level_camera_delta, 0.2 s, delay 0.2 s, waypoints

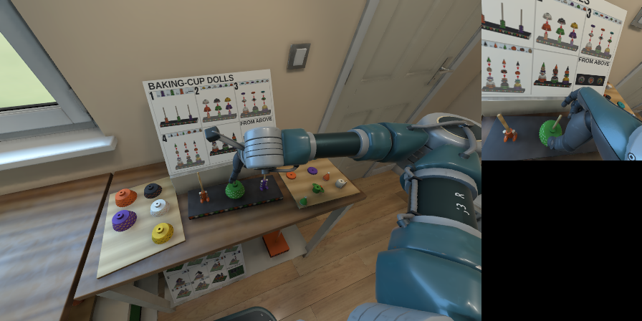R -19 368 350, -34 94 6, 17 0 99, 45, tips 15 6 125, 15 88 125, 6 44 74, -10 40 66, -21 39 60. Base. Head -14 43. Camera 1280, 0 68 73, 100 0 0

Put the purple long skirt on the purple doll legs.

R464442479500500500501t500499500i500499500m500500500r500501499l500500500 B500500500 E501500
